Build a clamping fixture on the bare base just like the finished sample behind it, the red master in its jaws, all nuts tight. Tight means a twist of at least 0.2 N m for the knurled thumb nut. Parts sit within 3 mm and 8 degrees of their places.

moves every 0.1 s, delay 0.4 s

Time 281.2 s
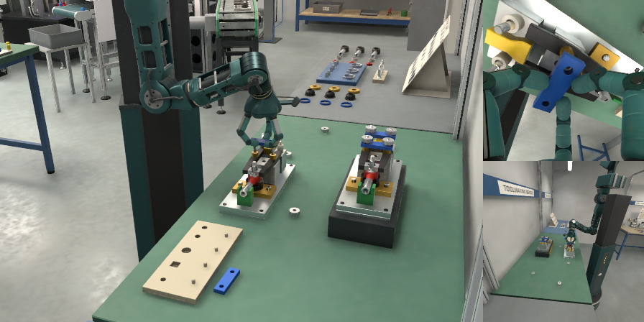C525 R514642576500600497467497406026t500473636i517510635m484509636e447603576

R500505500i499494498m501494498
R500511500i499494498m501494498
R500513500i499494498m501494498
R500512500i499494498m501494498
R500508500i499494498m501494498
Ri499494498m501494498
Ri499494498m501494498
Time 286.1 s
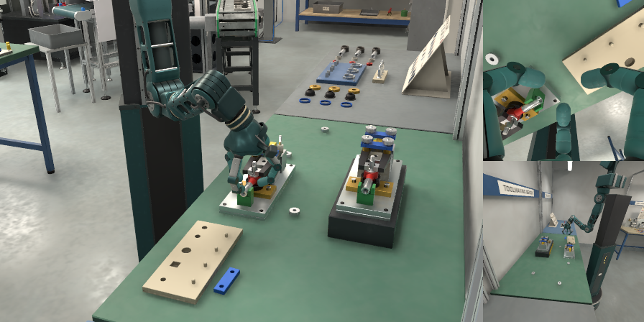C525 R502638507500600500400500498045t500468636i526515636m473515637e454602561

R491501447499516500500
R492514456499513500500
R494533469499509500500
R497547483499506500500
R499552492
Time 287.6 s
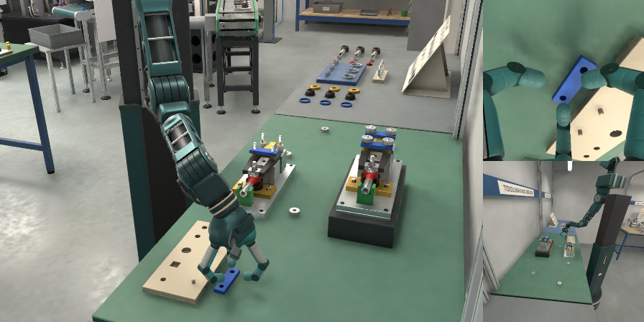C525 R496667469500600500408500540045t500469636i526515636m473515637e459592536

R501510501
R501510500
R501507500
hold
Ri501501501
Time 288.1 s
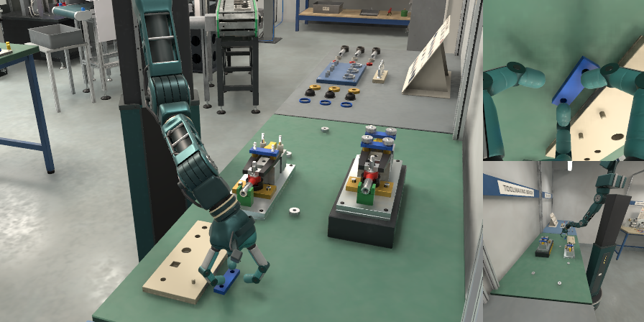C525 R496670469500600500408500539045t500469636i526515636m473515637e459592535

hold
Rm499501501
R503503499
R507503497i501501502m498501502
R510503496
R511503496i502501502
R508503498
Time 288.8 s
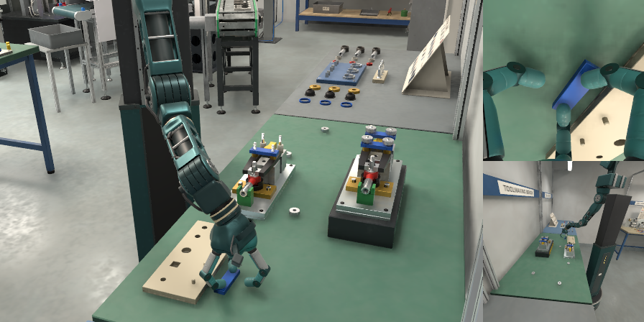C525 R497671469500600500408500539045t500468636i526515636m474515635e460591534

R504503500m499501502
hold
hold
hold
hold
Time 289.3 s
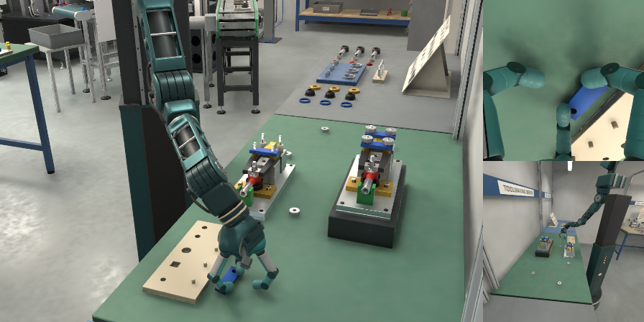C525 R501671467499600500408500539046t500468636i527516636m473516636e463588530

hold
hold
hold
hold
R499496501t500499501i502501502m496502503
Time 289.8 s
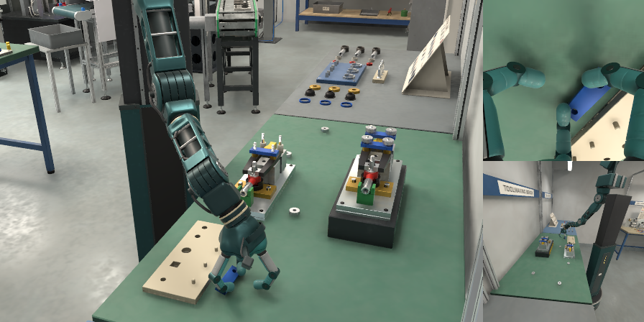C525 R501671467500600500408500539046t500468636i527516637m473515637e463588530

R499490501t500495506i508505510m490506510
R498485501t500488515i511507515m488507515
R495485502t500488514
R491489504
R487494506
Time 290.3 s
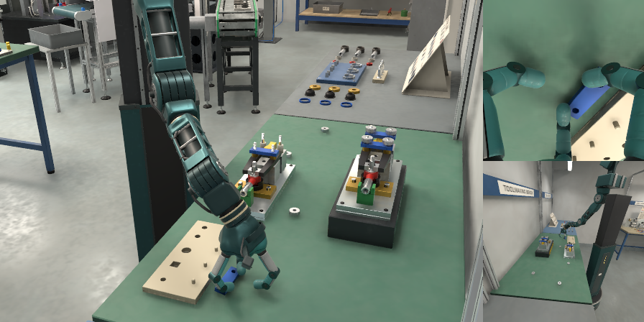C525 R501670467500600500408500539049t500468637i529517638m471517639e462589532

R485497506
R487498506
R492499504m501500500
hold
hold
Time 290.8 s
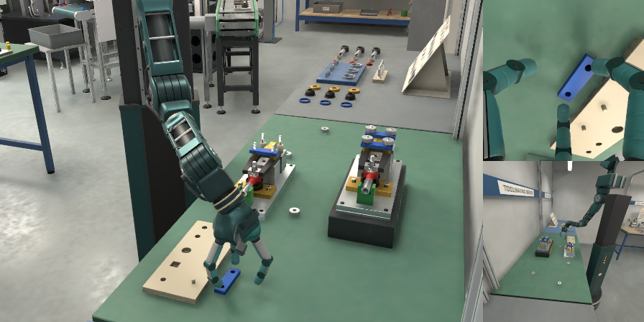C525 R496664469500600500408500539074t500455652i539523652m460523653e458593537

hold
hold
R499506499500501499500
R499511499
R499512499
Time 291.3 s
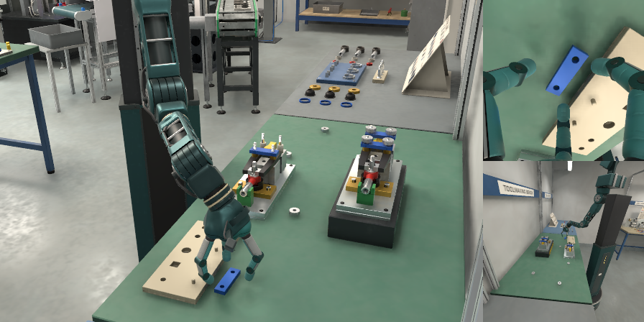C525 R494664470500600500408500539074t500455652i539523652m460523653e457594539

R500510499
R500506500
R500501500500500500500
hold
hold
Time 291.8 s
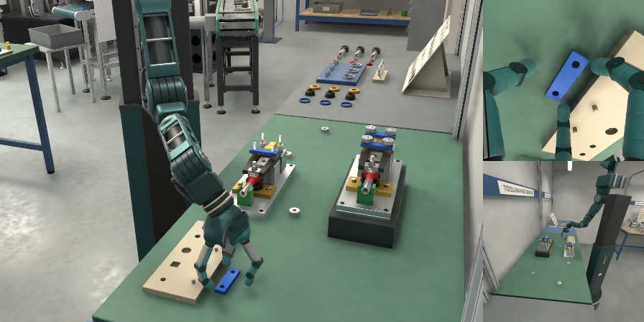C525 R493668470501600500408500540074t500455652i539523652m460523653e457593537

R504500498
R509500496
R511500495
R510500496
R506500497
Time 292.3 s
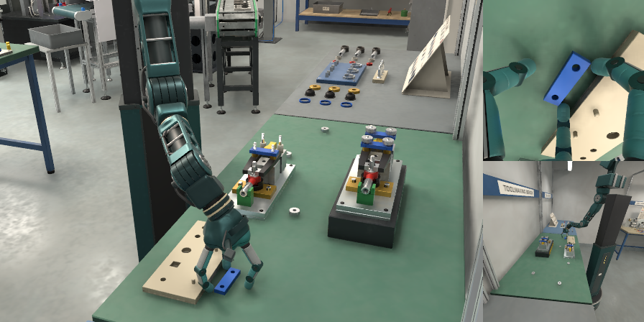C525 R494669470501600500408500540074t500455652i539523652m460523653e458593537

R502500499
hold
hold
R499500501t500503498i498499498m503498498
R498499502t500507491i493496490m507496490
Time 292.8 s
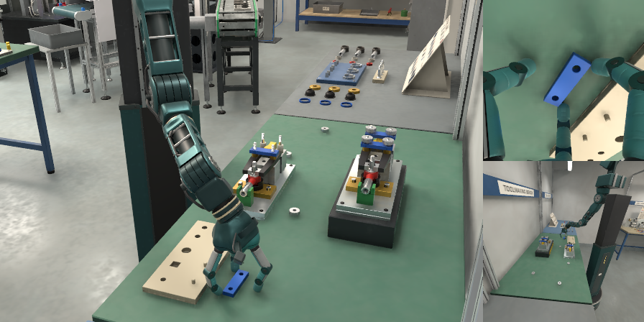C525 R498669468500600500408500540074t500455652i539523652m460523653e460591534

R497499502t500511487i489494484m511494484
R496499502t500510490i495497495m504497495
R496499502t500505499i496498500m503498500
R497499502500501500500t500498501i498499496m502499496
Rt500498499
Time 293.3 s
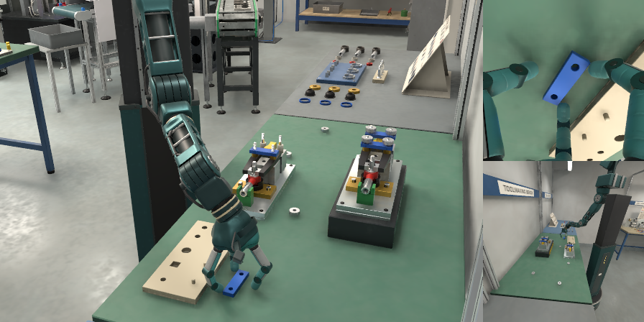C525 R497669468501600500408501540057t500463644i532518643m469518643e459591535

Rt500500495
Rt500502498i500500499m500500499
Rt500505497i495497497m505497497
Rt500501499i500500499m500500499
R500505500i501501500m499501500
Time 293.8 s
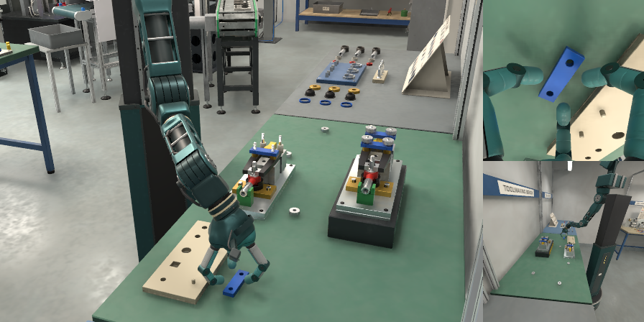C525 R496668469501600500409500541048t500466639i527516637m473516637e459592536

R500510500500499501500t500499499
R500512500
R500510500
R500506501
hold
